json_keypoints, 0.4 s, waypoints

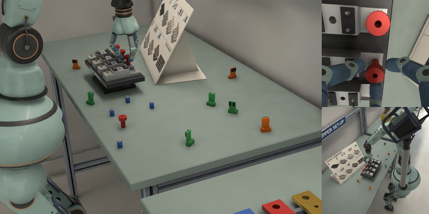R 351 73 108, 0 0 -100, 89 -46 0, 32, tips 0 -24 146, 21 12 147, -21 12 147. Base. Camera -180 -1578 724, 33 84 -43, 92 -39 -6
{"arm": {"points": [350.7, 73.4, 228.0, 327.5, 85.3, 108.0, 374.0, 61.4, 108.0], "thumb": [0.0, -23.9, 146.2], "index": [21.0, 12.2, 146.7], "middle": [-20.8, 12.4, 146.6]}, "base": [0.0, 0.0, 0.000]}

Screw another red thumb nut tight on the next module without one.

{"arm": {"points": [350.7, 73.3, 228.0, 327.4, 61.1, 107.9, 374.0, 85.6, 108.0], "thumb": [0.0, -24.0, 146.2], "index": [21.0, 11.6, 146.6], "middle": [-21.1, 12.6, 146.7]}, "base": [0.0, 0.1, 0.000]}
